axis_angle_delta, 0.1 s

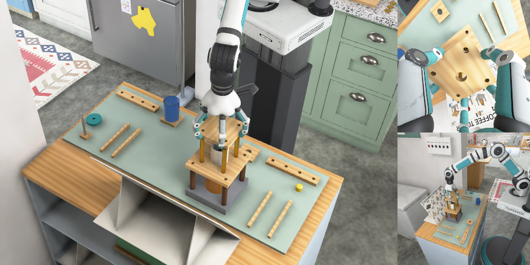R 586 321 298, 1 0 -100, 97 24 1, 111, tips 0 -69 146, 61 -21 146, 34 50 147, -34 50 147, -59 -21 146. Base. Camera 1360 1018 1333, -50 -50 -71, -72 69 2

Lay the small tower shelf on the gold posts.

position: 0.1 0.1 -0.1; rotation: -0.11 0.11 -0.99 0.5; gripper: 9.6; thumb: 0.0 1.9 0.0; index: -2.5 0.5 -0.3; middle: 0.3 -2.0 -0.2; ring: -0.2 -1.8 -0.1; little: 2.5 0.5 -0.3
base: 0.0 0.0 0.0
